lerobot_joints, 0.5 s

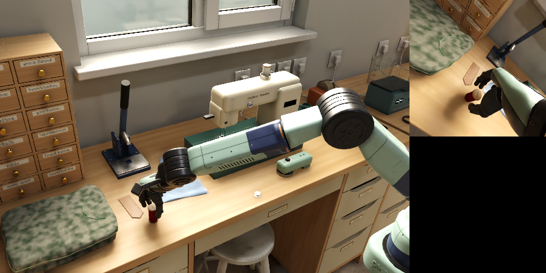R joints 30 52 -6 62 -33 45 70, 593 -460 47, 0 0 -100, 13 -99 0, 46, tips 15 16 124, 24 77 125, 6 77 125, -10 41 66, -22 39 60. Camera 887 263 771, -46 -72 -53, -85 52 3
{"j1.pos": 29.6, "j2.pos": 52.5, "j3.pos": -6.3, "j4.pos": 62.3, "j5.pos": -32.6, "j6.pos": 45.0, "j7.pos": 69.5, "grip.pos": 48, "thumb_x.pos": 15.0, "thumb_y.pos": 16.2, "thumb_z.pos": 124.5, "index_x.pos": 23.8, "index_y.pos": 76.7, "index_z.pos": 125.5, "middle_x.pos": 5.9, "middle_y.pos": 77.1, "middle_z.pos": 125.3, "ring_x.pos": -10.0, "ring_y.pos": 40.5, "ring_z.pos": 66.0, "little_x.pos": -21.7, "little_y.pos": 39.2, "little_z.pos": 59.8}

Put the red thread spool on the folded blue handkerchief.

{"j1.pos": 29.4, "j2.pos": 52.9, "j3.pos": -6.6, "j4.pos": 62.6, "j5.pos": -32.7, "j6.pos": 44.3, "j7.pos": 70.0, "grip.pos": 41, "thumb_x.pos": 15.0, "thumb_y.pos": 22.2, "thumb_z.pos": 124.5, "index_x.pos": 23.8, "index_y.pos": 71.7, "index_z.pos": 125.5, "middle_x.pos": 5.9, "middle_y.pos": 72.1, "middle_z.pos": 125.3, "ring_x.pos": -10.3, "ring_y.pos": 40.8, "ring_z.pos": 66.0, "little_x.pos": -21.0, "little_y.pos": 39.2, "little_z.pos": 59.7}
